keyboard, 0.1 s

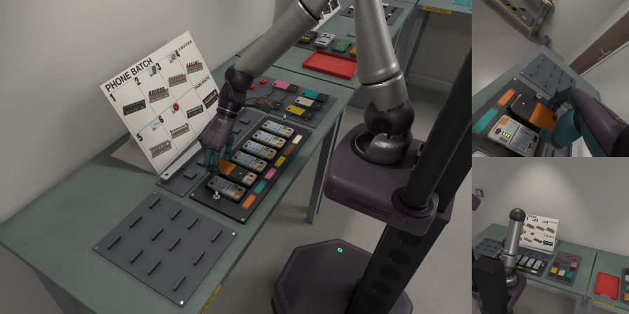R -39 667 720, -1 100 0, -53 -1 -85, 40, tips 15 19 124, 23 74 126, 6 74 125, -10 43 56, -22 41 51. Camera 737, 0 67 75, 100 0 0

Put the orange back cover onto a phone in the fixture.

> a1 f7 s4 x14
